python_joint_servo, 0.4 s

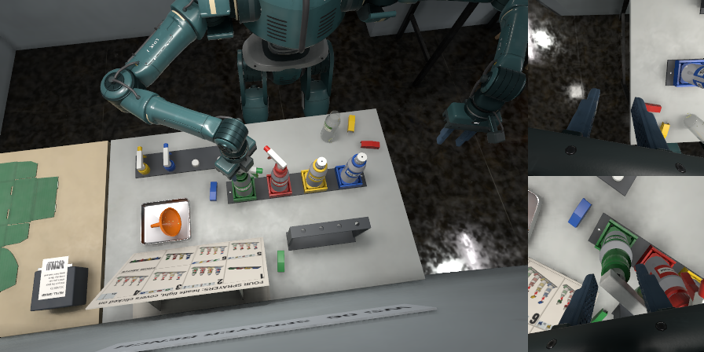R joints 76 50 -77 111 -97 95 -166, 425 -208 206, 0 0 -100, -71 70 0, 48. L joints 105 76 -103 109 -89 83 18, 434 374 254, 14 -4 -99, -26 -97 0, 40. Torso joints 441. Base. Camera 749 -167 1021, -34 3 -94, 13 99 -1
right.servo_j([1.327, 0.878, -1.345, 1.942, -1.699, 1.666, -2.890])
right.gripper.move(0.048)
left.servo_j([1.830, 1.327, -1.792, 1.897, -1.545, 1.445, 0.307])
left.gripper.move(0.040)
torso.move(0.441)
base.move(0.000, 0.000, 0.000)

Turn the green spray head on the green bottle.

right.servo_j([1.306, 0.884, -1.355, 1.943, -1.720, 1.644, -2.895])
right.gripper.move(0.051)
